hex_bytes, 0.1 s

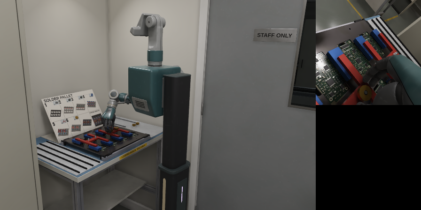R -291 595 1611, 0 100 0, -25 0 -97, 36, tips 15 21 125, 24 72 125, 7 72 125, -10 40 66, -21 39 60. Base. Camera 669, 1 26 97, 100 -2 0

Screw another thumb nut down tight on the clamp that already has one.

8068027FD800800800C1880184E8008007C08078007C0807800800800800800800800800800
